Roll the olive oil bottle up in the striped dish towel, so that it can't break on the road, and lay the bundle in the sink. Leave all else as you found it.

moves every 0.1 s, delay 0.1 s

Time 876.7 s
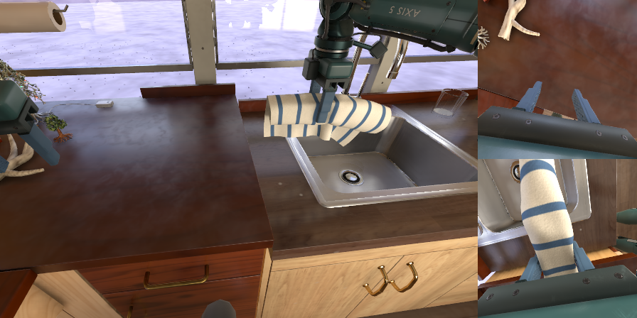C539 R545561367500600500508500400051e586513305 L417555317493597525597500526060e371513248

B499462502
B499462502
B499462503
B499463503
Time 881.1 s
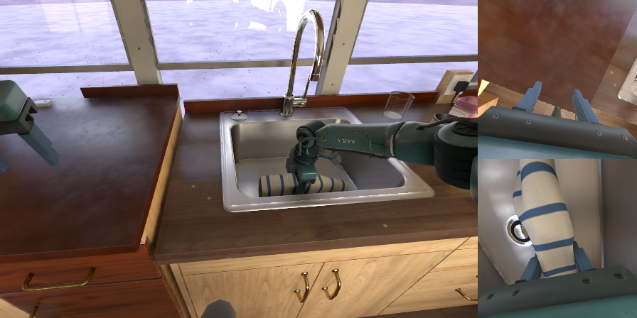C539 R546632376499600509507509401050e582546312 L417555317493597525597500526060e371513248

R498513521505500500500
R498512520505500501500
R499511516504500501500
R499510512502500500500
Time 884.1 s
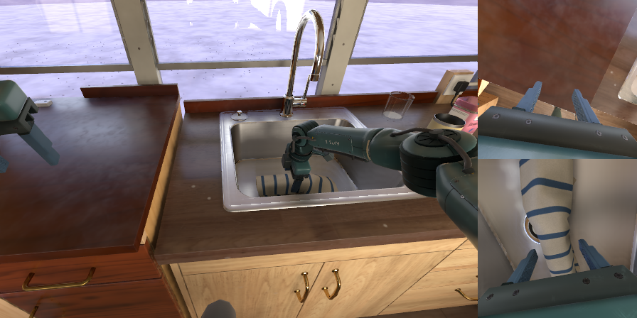C539 R545631387499598518507518402080e573552314 L417555317493597525597500526060e371513248

R502446478495500500500
R503444474493500500500
R503444473493500499500
R502445473493500499500
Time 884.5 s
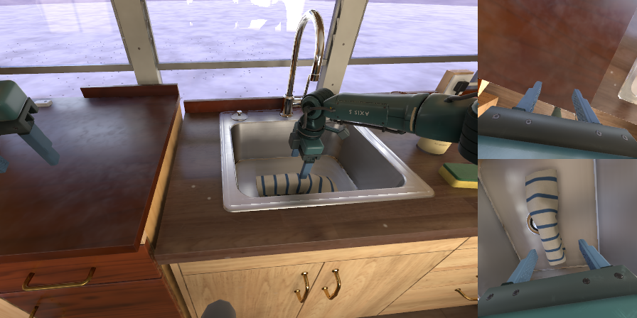C539 R546607377499599511507511401080e585536311 L417555317493597525597500526060e371513248

R502445473493500500500e513470489
R502453477493500500500
R502465483495500499500
R501479490497500499500
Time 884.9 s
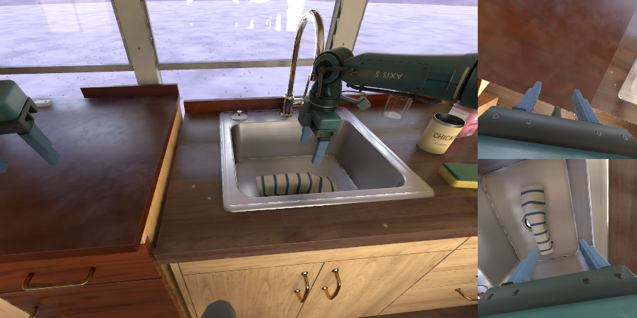C539 R547585367500600502507502400080e591524306 L417555317493597525597500526060e371513249

R500492496498500500500
hold
hold
hold
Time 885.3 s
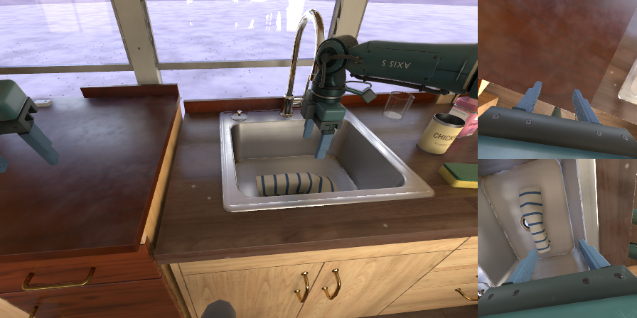C539 R547582365500600500508500400080e592522305 L417555317493597525597500526060e371513248

hold
hold
R501501500
hold
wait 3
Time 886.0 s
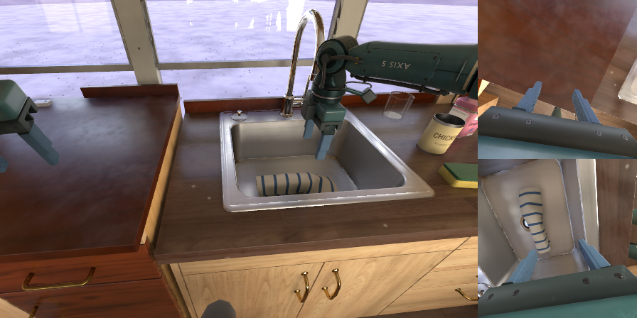C539 R547582365500600500508500400080e592522305 L417555317493597525597500526060e371513248

hold
hold
hold
hold
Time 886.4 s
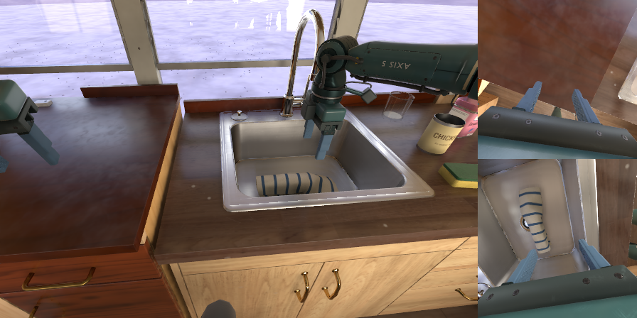C539 R547582365500600500508500400080e592522305 L417555317493597525597500526060e371513248

hold
hold
hold
hold
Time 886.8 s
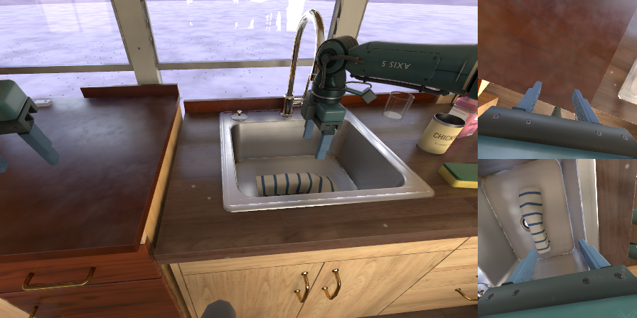C539 R547582365500600500508500400080e592522305 L417555317493597525597500526060e371513248

done
